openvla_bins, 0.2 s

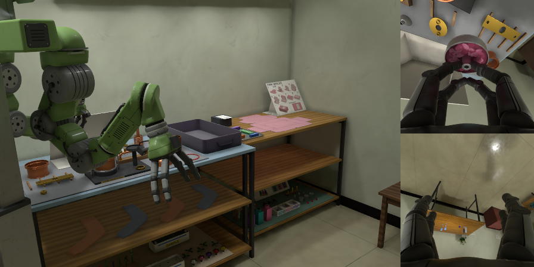R -59 143 952, 34 94 9, 47 -25 84, 126, tips 18 -74 147, 18 74 147, -18 74 147, -18 -74 147. L -642 -27 1800, -31 82 48, -56 24 -79, 12, tips 19 12 146, 18 -16 146, -18 -5 145, -18 5 145. Base. Camera 1454, -4 -96 -26

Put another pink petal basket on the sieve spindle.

128 128 128 128 128 128 255 128 128 128 128 128 128 128 128 128 128 128 128 170 130 132 129 151 135 0 128 128 128 128 128 128 128 128 128 128 128 128 128 128 128
